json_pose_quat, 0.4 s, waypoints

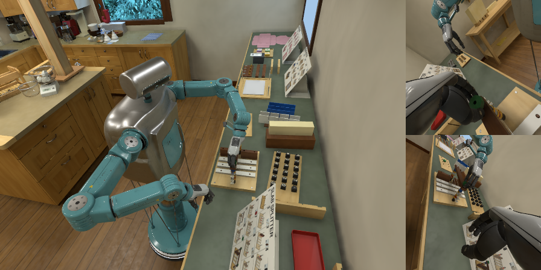R 358 -310 1075, 0 0 -100, 71 70 0, 33, tips 15 23 124, 22 70 125, 4 71 125. L 446 -26 1042, 0 0 -100, 10 100 0, 27, tips 15 -26 124, 21 -68 125, 4 -67 125. Base. Camera 582 -832 1893, -25 73 -63, 96 25 -9
{"right": {"position": [0.358, -0.310, 1.075], "rotation": [0.001, 0.385, 0.923, 0.002], "gripper": 0.033, "thumb": [0.015, 0.023, 0.124], "index": [0.022, 0.070, 0.125], "middle": [0.004, 0.071, 0.125]}, "left": {"position": [0.446, -0.026, 1.042], "rotation": [0.001, -0.049, -0.999, 0.002], "gripper": 0.027, "thumb": [0.015, -0.026, 0.124], "index": [0.021, -0.068, 0.125], "middle": [0.004, -0.067, 0.125]}, "base": [0.000, 0.000, 0.000]}

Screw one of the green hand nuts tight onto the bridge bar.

{"right": {"position": [0.358, -0.309, 1.074], "index": [0.022, 0.070, 0.126]}, "left": {"position": [0.446, -0.024, 1.039], "rotation": [0.005, -0.205, -0.979, -0.001], "gripper": 0.012, "thumb": [0.016, -0.045, 0.118], "index": [0.020, -0.054, 0.121], "middle": [0.004, -0.062, 0.123]}}
